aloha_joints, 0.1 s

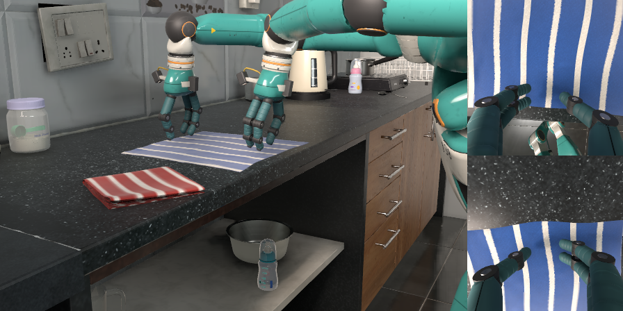R joints 80 83 -50 83 -97 92 -24, 552 -468 870, 5 -13 -99, -72 -69 5, 43, tips 0 -31 145, 12 30 147, -12 30 147. L joints 130 -11 -81 50 -87 79 -48, 396 -305 871, 15 -9 -98, -72 -69 -5, 44, tips 0 31 145, 12 -30 146, -12 -30 146. Torso joints 395. Camera 682 699 1078, -21 -95 -22, -98 22 -1
[2.274, -0.184, -1.418, 0.881, -1.526, 1.373, -0.830, 0.35, 0.000, 0.031, 0.145, 0.012, -0.030, 0.146, -0.012, -0.030, 0.146, 1.398, 1.450, -0.864, 1.454, -1.698, 1.600, -0.424, 0.34, 0.000, -0.031, 0.145, 0.012, 0.030, 0.147, -0.012, 0.030, 0.147, 0.395]

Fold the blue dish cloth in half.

[2.253, -0.199, -1.434, 0.870, -1.538, 1.354, -0.831, 0.35, 0.000, 0.032, 0.145, 0.012, -0.030, 0.146, -0.012, -0.030, 0.146, 1.372, 1.440, -0.871, 1.452, -1.708, 1.570, -0.415, 0.35, 0.000, -0.031, 0.145, 0.012, 0.030, 0.147, -0.012, 0.030, 0.147, 0.395]
